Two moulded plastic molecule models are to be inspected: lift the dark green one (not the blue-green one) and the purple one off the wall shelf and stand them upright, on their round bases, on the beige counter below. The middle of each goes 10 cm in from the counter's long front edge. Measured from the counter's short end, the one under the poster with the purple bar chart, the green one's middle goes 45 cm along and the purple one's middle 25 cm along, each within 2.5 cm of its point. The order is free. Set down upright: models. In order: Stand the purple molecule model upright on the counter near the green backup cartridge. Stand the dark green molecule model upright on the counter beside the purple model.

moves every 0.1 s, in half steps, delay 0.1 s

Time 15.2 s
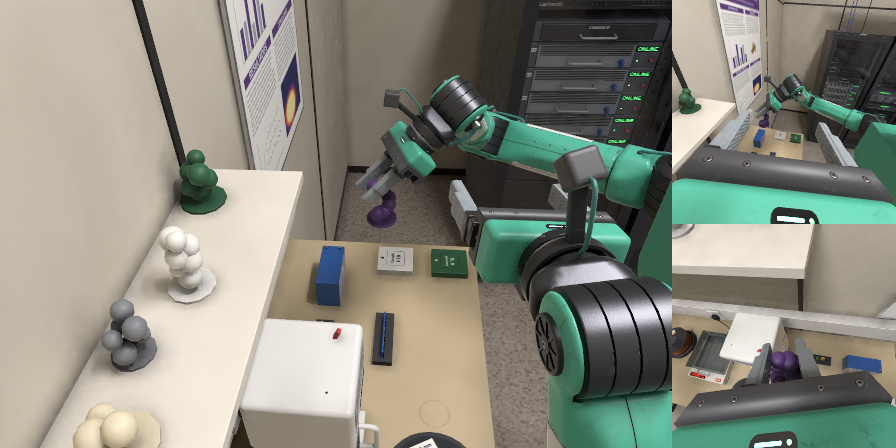C539 R508647445427567486481500598033e584664520 L539581360497520598599511501091e553655272

R529588566 L504498502
R531588566500504498500
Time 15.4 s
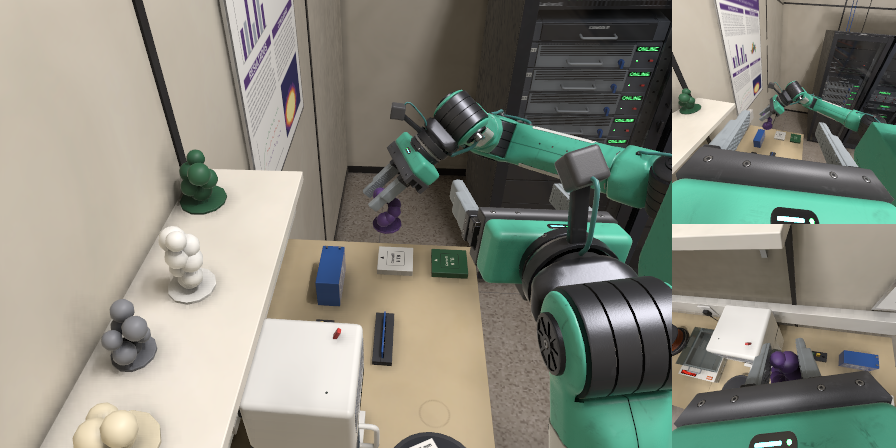C539 R511657452427567486482500598033e592670526 L539581360497520598599511501091e553655272

R533588564
R535588560500502500500
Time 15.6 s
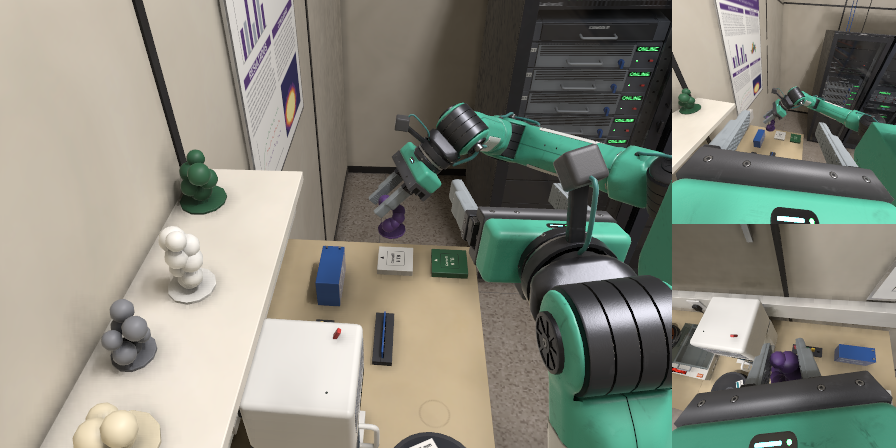C539 R514667459427567487483500599033e602675532 L539581360497520598599511501091e553655272

R537590559500502500500
R539590559 L502500502
